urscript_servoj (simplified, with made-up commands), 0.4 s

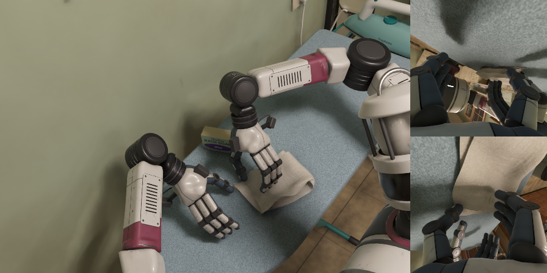R joints 123 27 94 89 -58 -92 -116, 568 -42 914, -37 27 -89, -93 -7 37, 60, tips 0 -40 145, 23 38 147, 0 38 146, -23 38 146. L joints 115 24 101 74 -49 -108 -167, 570 67 922, -65 -30 -70, 59 -78 -22, 110, tips 0 65 145, 23 -63 147, 0 -63 147, -23 -63 147. Torso joints 69. Camera 191 434 1796, 49 -43 -76, -75 -65 -11
right: servoj([2.1552, 0.4709, 1.6439, 1.5576, -1.0036, -1.6125, -2.0250])
right: rq_move(134)
right: set_thumb([0.000, -0.040, 0.145])
right: set_index([0.023, 0.038, 0.147])
right: set_middle([0.000, 0.038, 0.146])
right: set_ring([-0.023, 0.038, 0.146])
left: servoj([2.0094, 0.4157, 1.7688, 1.2843, -0.8552, -1.8884, -2.9134])
left: rq_move(34)
left: set_thumb([0.000, 0.065, 0.145])
left: set_index([0.023, -0.063, 0.147])
left: set_middle([0.000, -0.063, 0.147])
left: set_ring([-0.023, -0.063, 0.147])
set_torso([0.069])

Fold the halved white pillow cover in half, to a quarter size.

right: servoj([2.1541, 0.4703, 1.6435, 1.5563, -1.0028, -1.6130, -2.0254])
right: rq_move(132)
left: servoj([2.0065, 0.3953, 1.7625, 1.2812, -0.8570, -1.8711, -2.9067])
left: set_thumb([0.000, 0.064, 0.145])
left: set_index([0.023, -0.063, 0.146])
